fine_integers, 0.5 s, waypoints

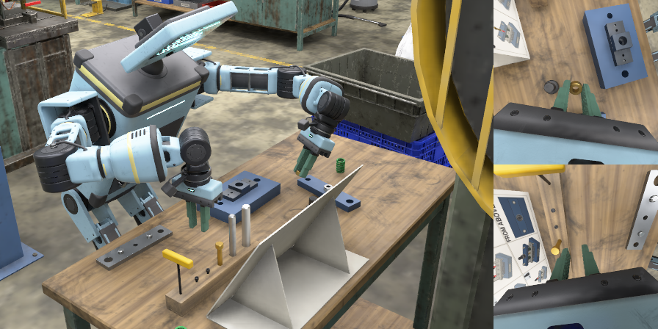R 532 -307 146, 0 1 -100, -100 -9 0, 23. L 575 109 120, -23 -41 -88, -87 50 0, 22. Base. Camera 1330 -1248 940, -51 73 -46, 82 57 -1
53248,-30656,14596,-23220,21136,119,2348,57460,10885,11956,13498,-23351,3384,2240,0,0,0

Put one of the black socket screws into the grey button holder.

57901,-33745,9938,-21585,22799,58,2648,57455,10900,11944,13491,-23340,3384,40,3,1,4
